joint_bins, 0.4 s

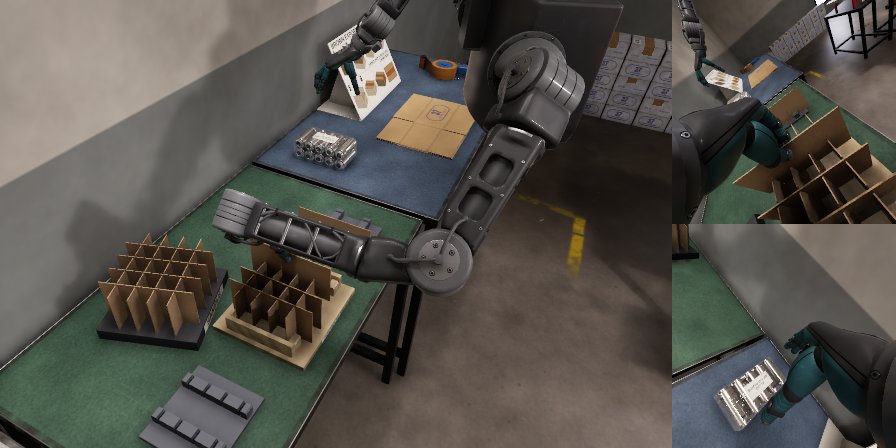R joints 1 119 -38 138 26 -28 89, 374 -390 1047, 0 0 -100, 100 0 0, 96, tips 15 -12 123, 21 106 124, 4 106 125, -13 107 122. L joints 31 41 -35 85 92 -98 -95, 454 245 957, -5 -8 -100, 51 86 -9, 0, tips 15 -39 124, 23 -52 125, 6 -51 125, -10 -43 56. Torso joints 480. Camera 353 1003 1678, 0 -77 -64, -100 -3 3

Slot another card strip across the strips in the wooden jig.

128 128 128 128 128 128 128 255 128 128 128 128 128 128 128 128 128 128 128 128 127 126 127 124 126 130 124 0 128 128 128 128 128 128 128 128 128 128 128 128 128
